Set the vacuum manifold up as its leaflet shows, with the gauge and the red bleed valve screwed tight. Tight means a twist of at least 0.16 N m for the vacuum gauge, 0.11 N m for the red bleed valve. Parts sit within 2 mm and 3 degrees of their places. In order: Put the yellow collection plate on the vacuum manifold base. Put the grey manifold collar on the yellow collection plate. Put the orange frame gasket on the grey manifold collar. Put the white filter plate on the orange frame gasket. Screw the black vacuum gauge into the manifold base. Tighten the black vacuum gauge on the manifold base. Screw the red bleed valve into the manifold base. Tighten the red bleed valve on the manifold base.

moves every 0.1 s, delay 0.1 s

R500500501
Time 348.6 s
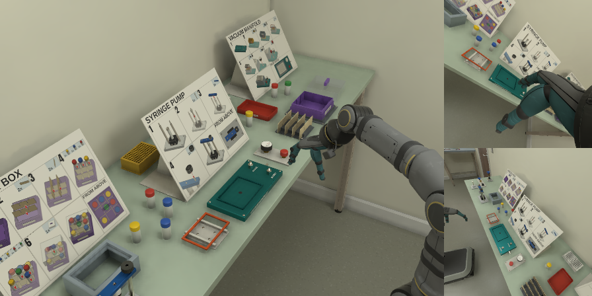C534 R554681495500600500430500571081t513490603i518589604m503589605e605639406

Rt500499500i500502500
Rt500493497i500508496m500505498
Rt500486493i500514492m500512494
Rt499484489i500521486m500517488
Rt500486489i500515489
Rt500492492i500511491m500510492
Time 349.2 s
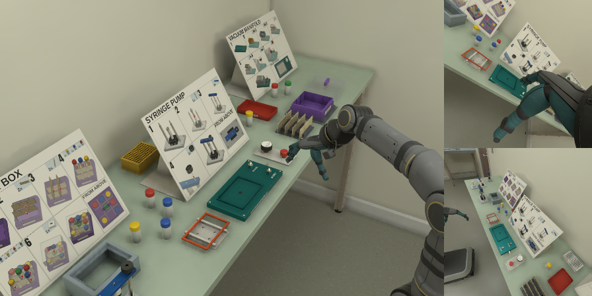C534 R554681495500600500430500571081t512477597i518600599m503601599e605639406

Ri500507493
Ri500505494
Ri500504495m500501499
R499502500501500499500t500503503i500487507m500496503
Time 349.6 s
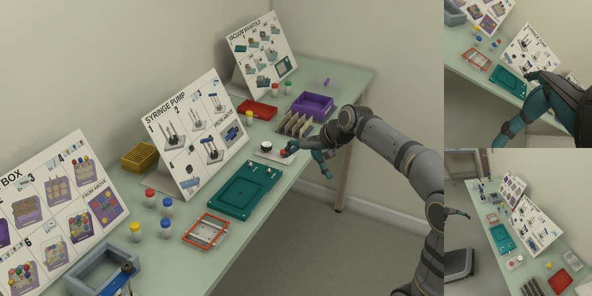C534 R554681495500600500430500571081t512469589i517610592m503610592e605639406

R495509497505500495500t500509508i500485509m500490508
R491517494509500490500t500511509m500488509
R488524492513499486500t500509506m500490507
R487527491515499484500t500506503
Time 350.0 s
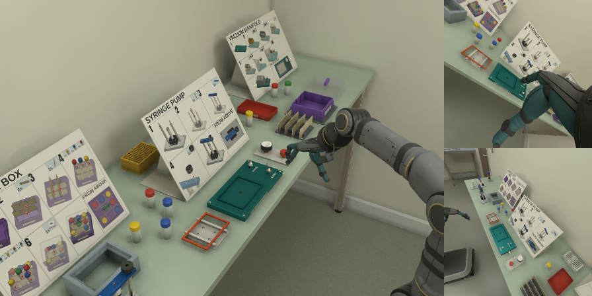C534 R554683494504600504430500571081t512477596i517594602m503602598e605639405

R486529491517499484500t500503502i501502498m500499500
R486529491517499484500t500502501i500497500m500496501
R486530490517499484500t500496498i500503498m500499501
R486530490517498483500t500501500i500505497
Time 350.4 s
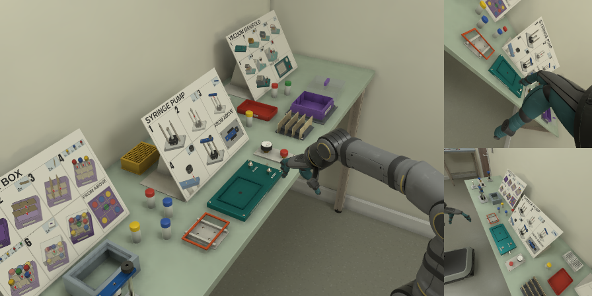C534 R551691492518597518429500571081t512483600i517591603m503597601e605639402

R485530490517498483500
R486530491517498483500t502502501
R486530491516499484500t500501501
R486530491516499484500
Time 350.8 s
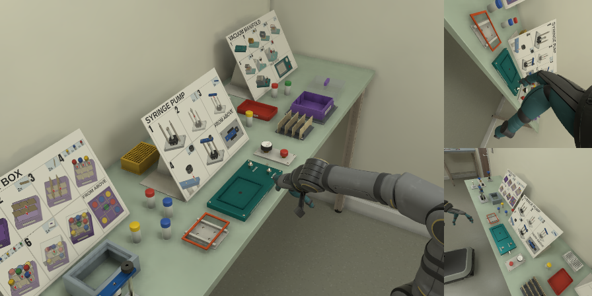C534 R547701489536585537428500570081t513483600i517592603m503596602e603639401

R486529491516499485500t499500500
R487525493515498487500
R491517495511498491500
hold
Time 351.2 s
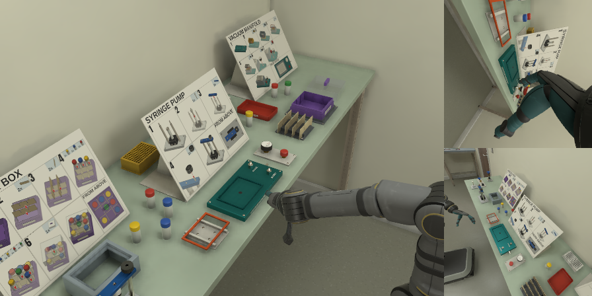C534 R543710487549571550428501569081t512484600i517592603m503596602e598639407

hold
hold
R500500501
hold
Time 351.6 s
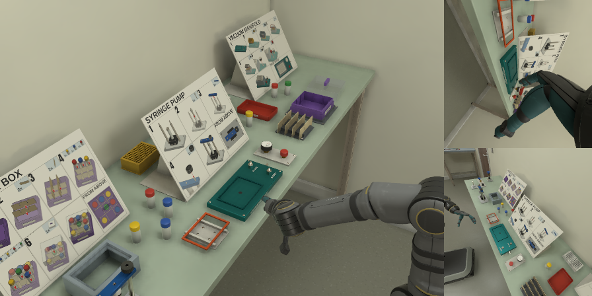C534 R542712486551566555427500568081t512484600i517592603m503596602e597639410

hold
hold
R500500502
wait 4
B504500502
B512499506
B524498511
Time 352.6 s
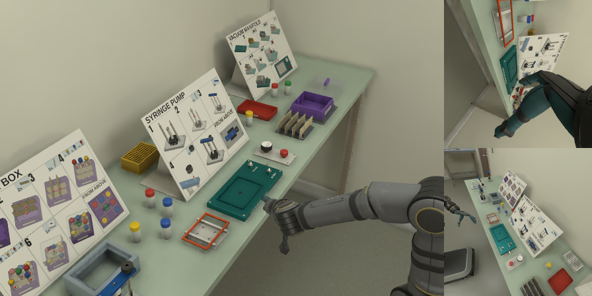C534 R541712486551566555427500568081t512484600i517592603m503596602e596639410

B536497516
B547497521
B556497526
B563497529
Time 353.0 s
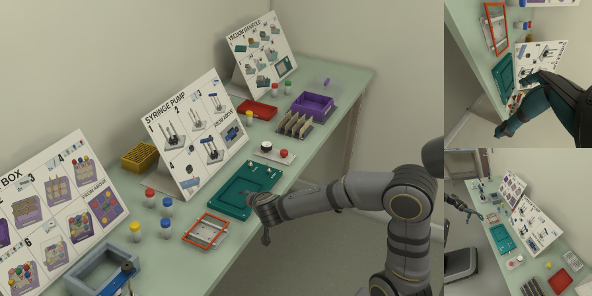C534 R527712494548566558423500564081t512484600i517592603m503596602e587639419

B568496531
R500500501 B571496533
B572496533
B571496532
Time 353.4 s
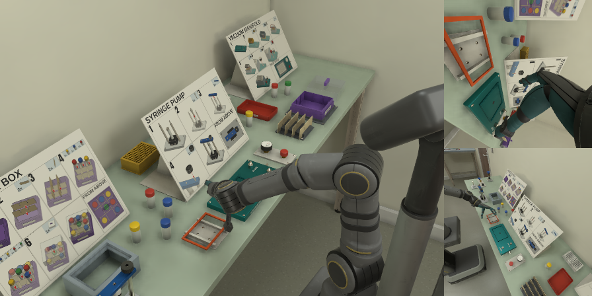C534 R500712507543566562418500557081t512484600i517592603m503596602e568639436

B568496531
B562497529
B553497525
B544497520
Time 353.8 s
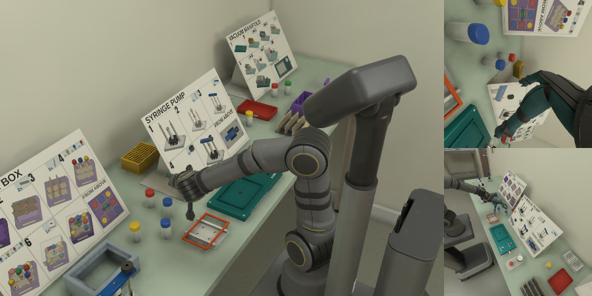C534 R473712516538566565414500550081t512484600i517592603m503596602e546639452

B533497515
B522498510
hold
hold
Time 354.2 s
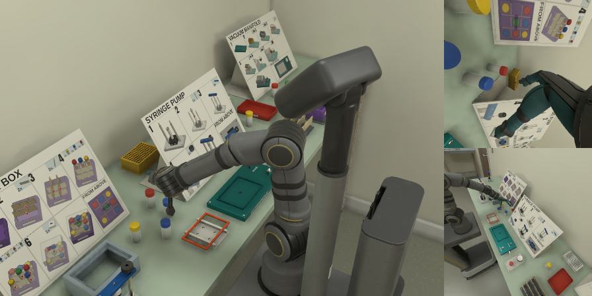C534 R460712520535566566412500547081t512484600i517592603m503596602e534639460

hold
hold
hold
R490500508
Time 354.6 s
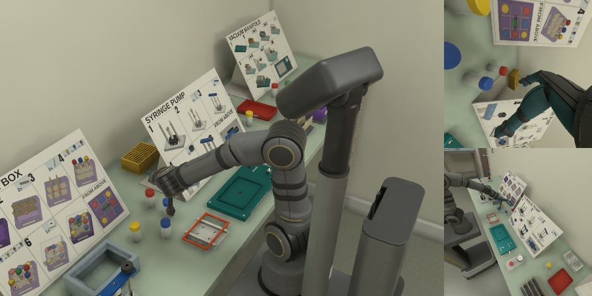C534 R460712520535566566412500547081t512484600i517592603m503596602e533639460

R479499515
R465499525
R456498532
R451499537
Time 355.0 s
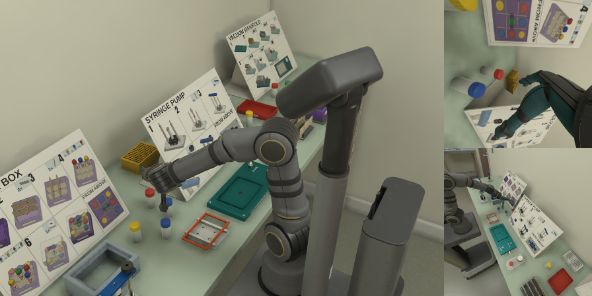C534 R454711524536566566412500547081t512484600i517592603m503596602e530640465

R451499540
R454502544
R460505548
R469510553
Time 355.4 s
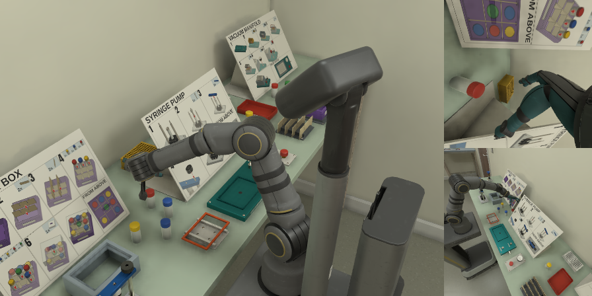C534 R439711536536566566412501547081t512484600i517592603m503596602e518646478

R480514557
R485517560
R486518560501500501500
R481518559
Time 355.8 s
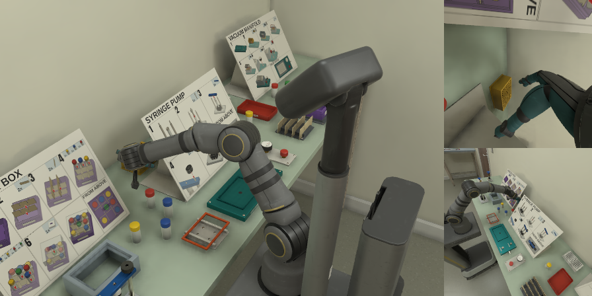C534 R432716553536566566412501547081t512483600i517592603m503596602e510655488

R477517556
R475515550
R477512542
R483508528
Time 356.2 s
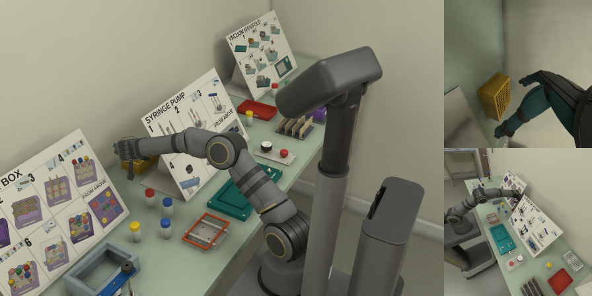C534 R425721569536566566412500548081t512483600i517592603m503596602e503667496

hold
hold
hold
R500499500500500500500
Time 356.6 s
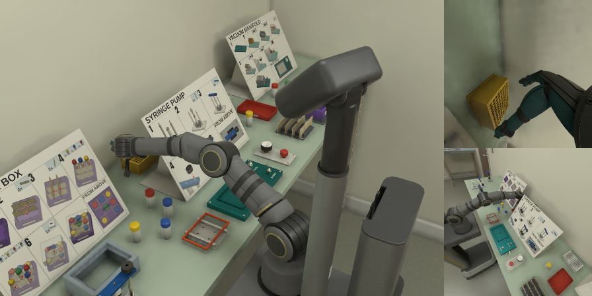C534 R422722575536566566412500548081t512483600i517592603m503596602e498676498

hold
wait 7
R501508505
R502517511
R503525515e499517509
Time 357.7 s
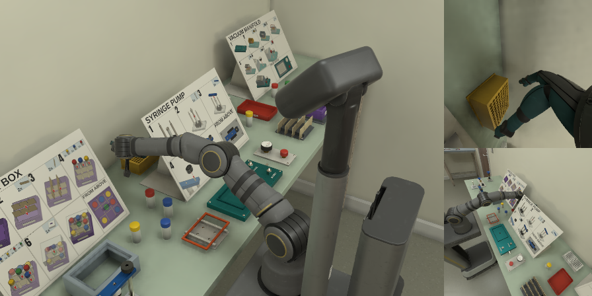C534 R422723575536566566412500548081t512483600i517592603m503596602e498676498

R505528515
R505526513
R506522511
R504515507
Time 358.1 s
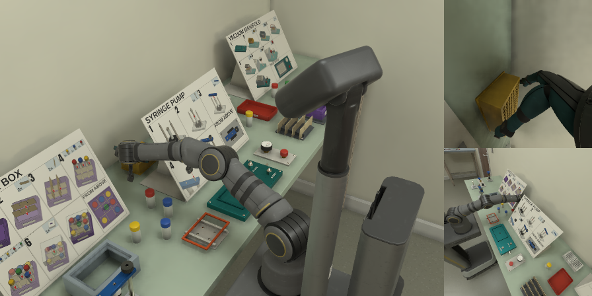C534 R423731579536566566412500548081t512483600i517592603m503596602e497681501

Ri501503498
Ri501503497
Ri501504496
hold
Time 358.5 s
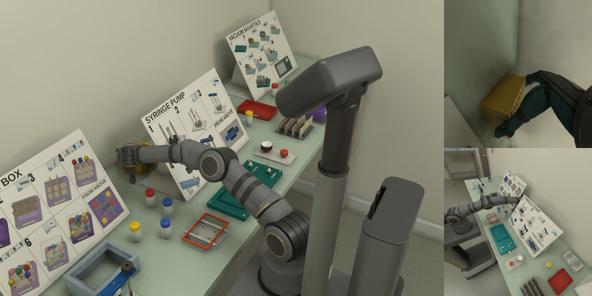C534 R424734581536566566412500548081t512483600i518594602m503596602e497683502

Ri500501500
Rt501500500
R498499496
R496499492
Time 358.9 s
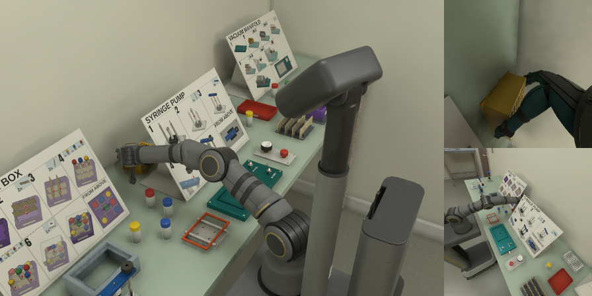C534 R424734581536566566412500548081t512483600i518596600m503596602e497683502

R496499491
hold
hold
R500499500
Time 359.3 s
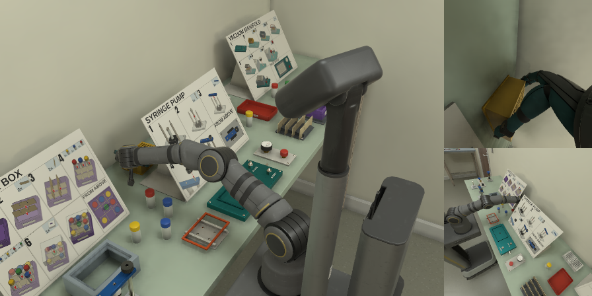C534 R422734578536566566412500548081t513483600i518595601m503596602e497682501

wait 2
Rt500504502i500496502m500496502
Rt500509504i500491504m500491503
Rt500512504i500487504m500487502
Rt500499499i500489502m500488501
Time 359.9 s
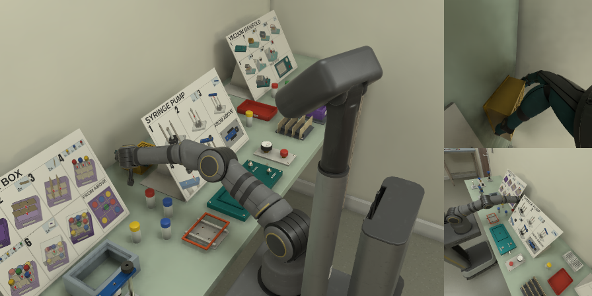C534 R422734578536566566412500548081t513487602i518590604m503590605e497682501

Ri500503499m500489500
Ri500502500m500499501
Rt500508503i500492502m500500501
Rt500517504i499484502m500499500
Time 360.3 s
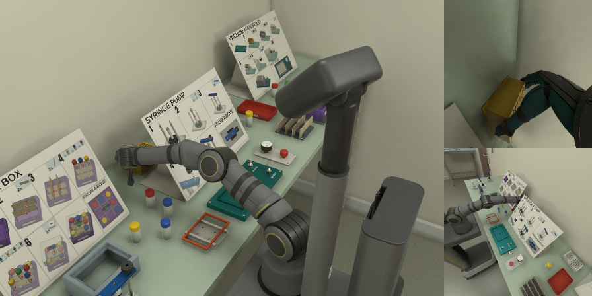C534 R422734578536566566412500548081t512485601i518588604m503581605e497682501

R500498500t501519504i499483502m500494500
R499493498t501517503i500488501m500493500
R498486496t502516503i500487501m500492500
R498479494t501516503
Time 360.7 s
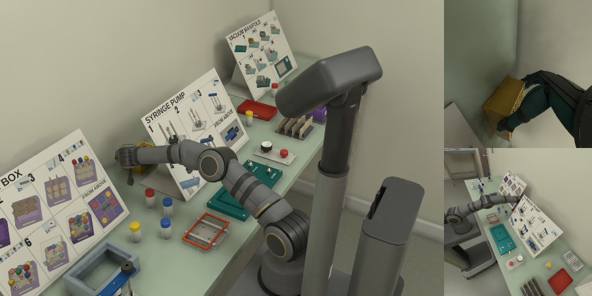C534 R422734578536566566412500548077t512491603i518581605m503581605e497682501

R498475492
R498474492
R497475493
R498482495t498516502
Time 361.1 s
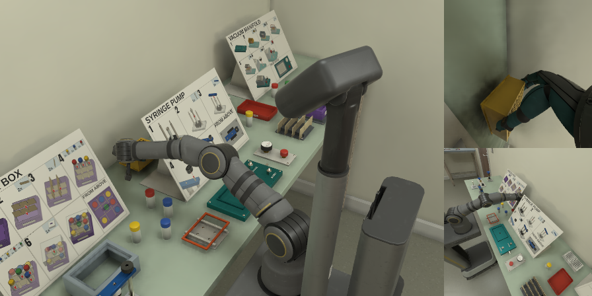C534 R422726576536566566412500548077t514491603i518581605m503580606e498678500

hold
hold
hold
hold
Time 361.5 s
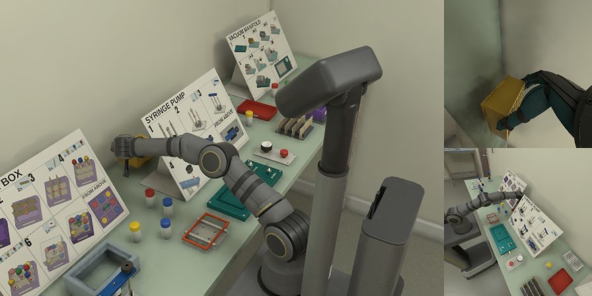C534 R421723575536566566412500548076t513492603i518581605m503581606e498677499

R502491492500498500500
R503483483500496500500
R505472472499493501500
R507468464498489501500e529458490
R510466459496485501500t498514502
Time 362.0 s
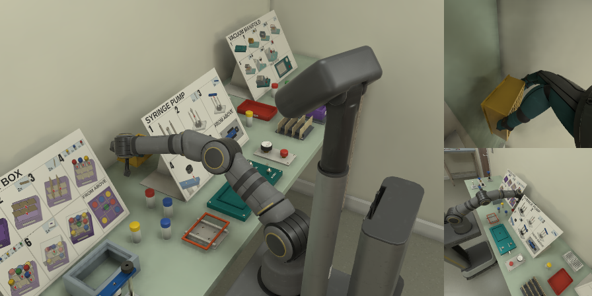C534 R422719571534566567411500545076t513492603i518581605m503581606e500671497

R513468455495481501500
R515471453494479501500
R517474452493477502500
R517478452492476501500
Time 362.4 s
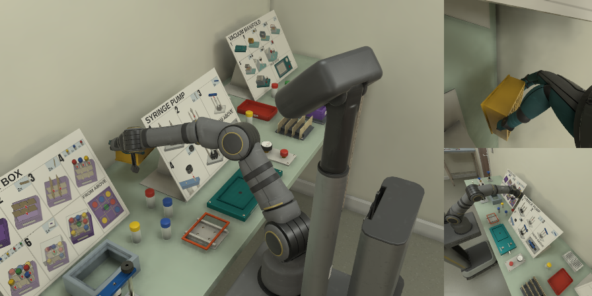C534 R424709558520570569404500528076t513492603i518581605m503581606e512657493

R517481451491476501500
R517485450490478500500
R515489448490481500500
R514492447491486500500
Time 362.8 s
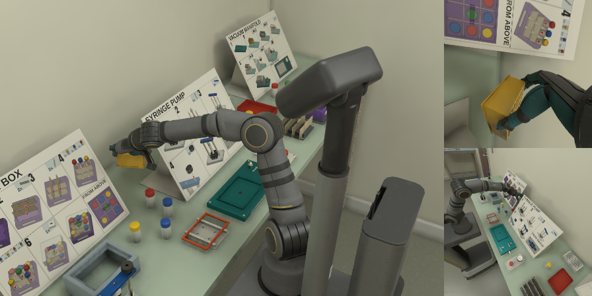C534 R429703543503575566400500504076t513492603i518581605m503581606e525647486

R511496447492491500500
R510500446494498500500t498513502i500486501
R510503446496505499500
R512506447499513499500
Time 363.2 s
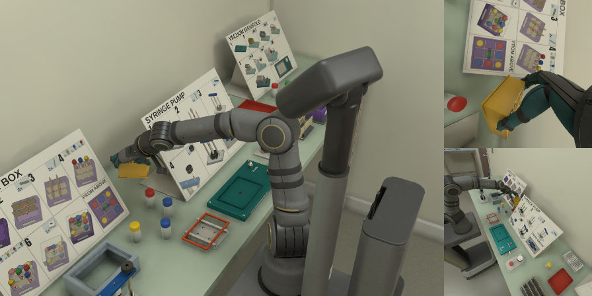C534 R433702526495581559400500491077t512492603i518581605m503581606e533642478

R514507449502519499500
R519507454505523499500
R523506459507524500500
R529505465509524499500e505500459
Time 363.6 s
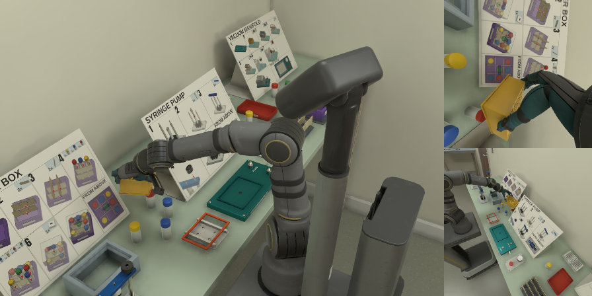C534 R437704512503581559400501504077t512491603i518581605m504581606e533639462

R535505468511523498500
R540506472511522497500
R544506474511520496500
R543505479509517496500
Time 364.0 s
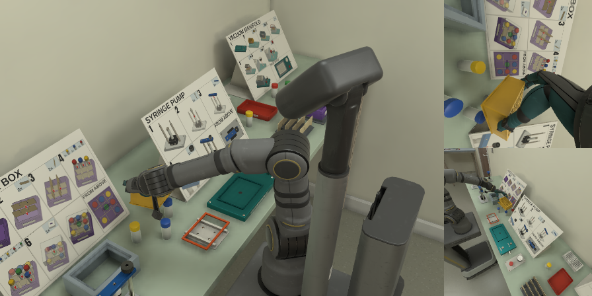C534 R446705501519575563404500529077t512491603i518581605m504581606e535640449

R540504483507513496500
R528503490505509497500
Rt500512502m500492500
hold
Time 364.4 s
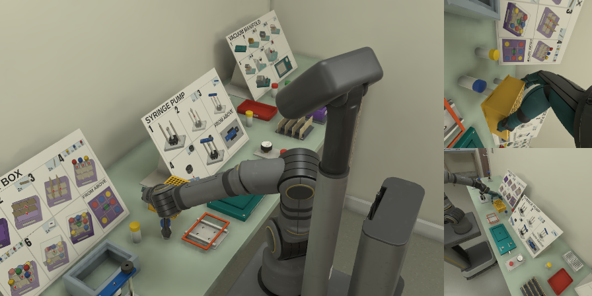C534 R461707494534567566411499546077t512491603i518581605m504581606e539642437

hold
hold
hold
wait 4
B500498500
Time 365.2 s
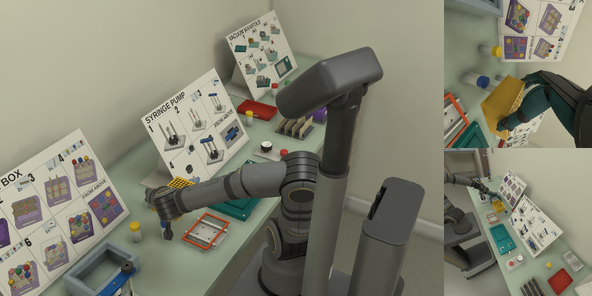C534 R462707493536566566412500548077t513491603i518581605m504580606e540643436

B499492500
R500500502 B497483500
B495474500
B493465501
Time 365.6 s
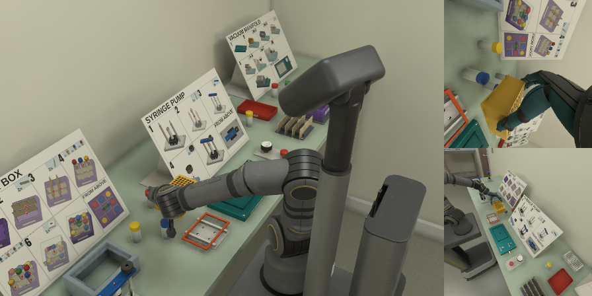C534 R465707497536566566412500548077t513491603i518581605m504580606e542643439

B491456501
B490448501
B489442500
R500500501 B488437501
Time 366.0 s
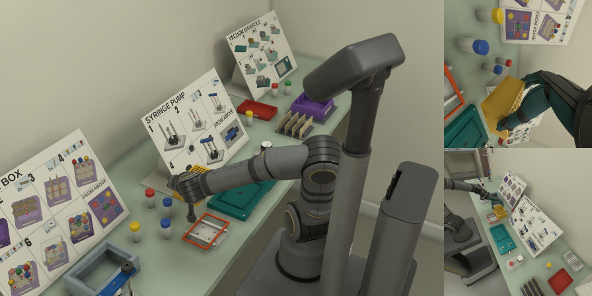C534 R477707510536566566412500548077t513491603i518581605m504580606e553643451

B487432501
B487428501
B486426501
B486425501
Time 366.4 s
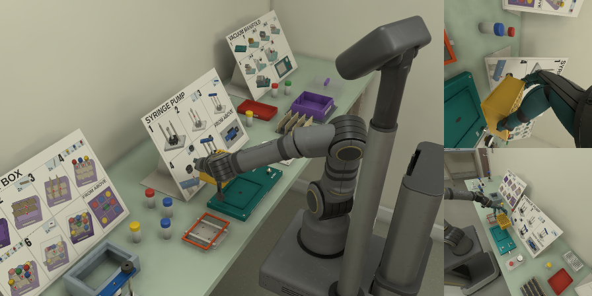C534 R493707528536566566412500547077t513491603i518581605m504580606e570643472

B486425501
B486427501
B486429501
B487433500
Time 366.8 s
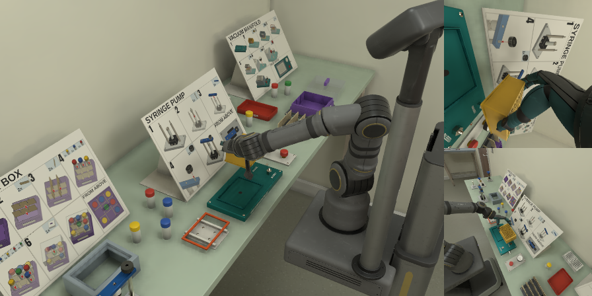C534 R515707554535566566412500547077t513491603i518581605m504580606e590643495

B489438500
B490445501
B491452501
B492460501
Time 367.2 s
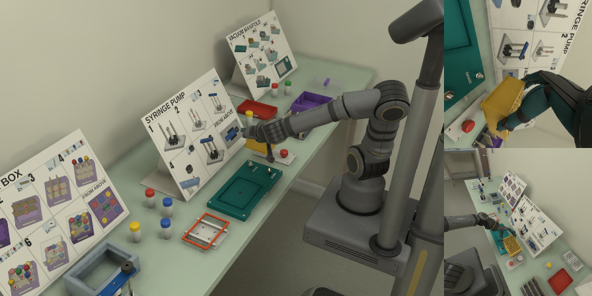C534 R531707573535566566412500547077t513491603i518581605m504580606e607643514

B494468500
B495477500
B497486500
hold
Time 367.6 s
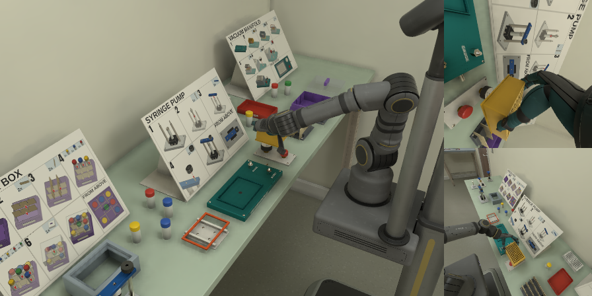C534 R539707582535566566412500547077t513491603i518581605m504580606e616643525

hold
hold
hold
hold
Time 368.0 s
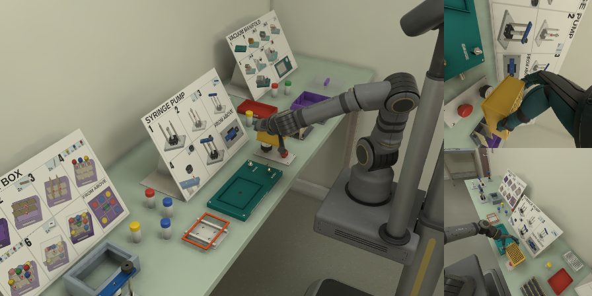C534 R539707582535566567412500547077t513491603i518581605m504580606e617643526

R492499495
R482498487
R469496477e476498512
R460495470e469504498
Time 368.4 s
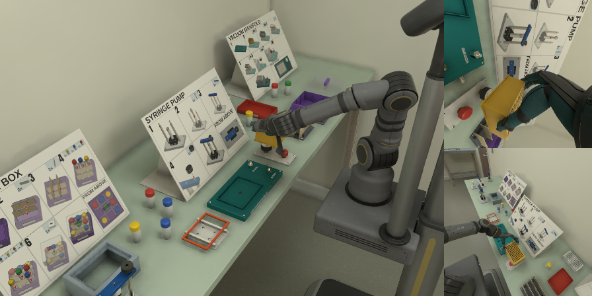C534 R536707580535566567412500547077t513491603i518581605m504580606e615642527

R455495464e465512481
R453496461e464519471
R455499460497498501500
R460500462494495502500
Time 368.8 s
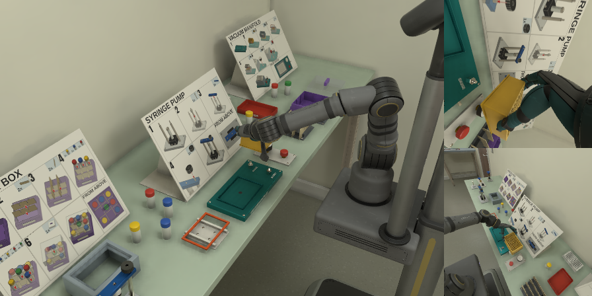C534 R525705571535566567412499547077t513491603i518581605m504580606e606645524

R470499470487487505500
R481497478482479507500
R489497485479470506500
R494498488480465504500
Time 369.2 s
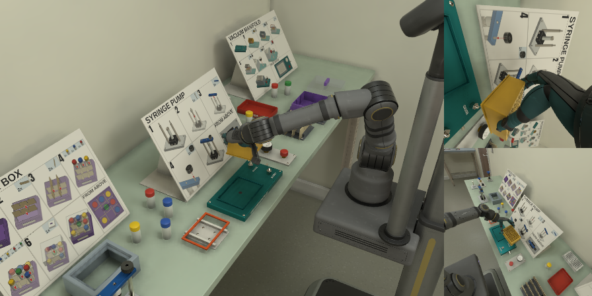C534 R513705559524575562406501535077t513491603i518581605m504580606e602647522

R496501489484461501500
R497502490488459499500e519491592
R498503491492458498500
R499502492496458498500
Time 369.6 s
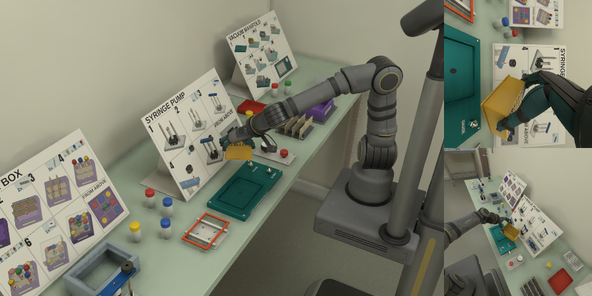C534 R511705556502585553400502500077t513491603i518581605m504580606e610640547

R500501492499457499500
R501501493502457500500
R502502495503457501500
R503502496505457502500
